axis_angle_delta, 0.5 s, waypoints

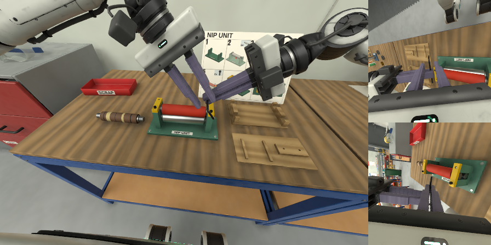R 444 -31 178, 0 82 -57, 0 -57 -82, 5. L 413 -17 194, -1 -56 -83, 0 83 -56, 30. Base. Head 6 46. Camera 150 8 376, 69 7 -72, 10 -100 0

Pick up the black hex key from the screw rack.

right position: 0.0 0.0 0.0; rotation: 0.01 0.96 0.29 0.2; gripper: 0.0
left position: 0.1 -1.0 -1.5; rotation: 0.38 -0.10 0.92 0.4; gripper: 0.0
base: 0.0 0.0 0.0
